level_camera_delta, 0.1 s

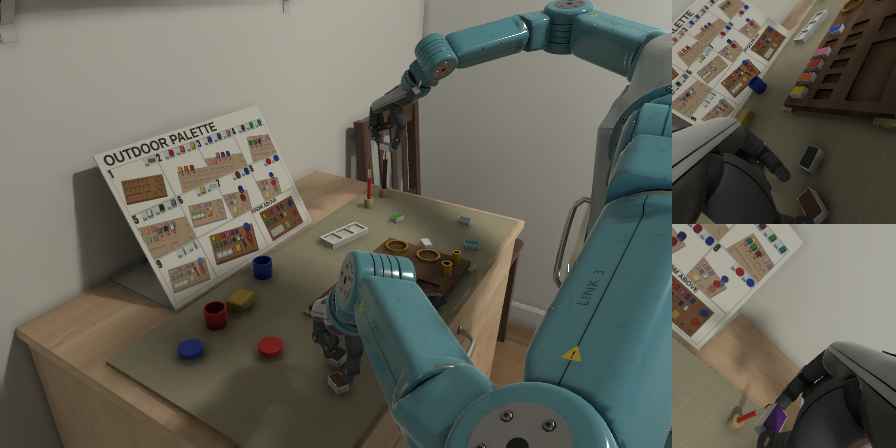R 117 356 1109, 6 100 7, -78 0 63, 13, tips 15 27 124, 16 67 125, 7 44 63. L 4 498 551, 0 100 0, 50 0 -87, 25, tips 15 -19 124, 15 -75 125, 6 -44 74. Base. Camera 554, 0 45 89, 100 0 0

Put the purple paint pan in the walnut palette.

R504498446497494500487t502517495i502483495m500500500 L500500500t500501500i500500500m500500500
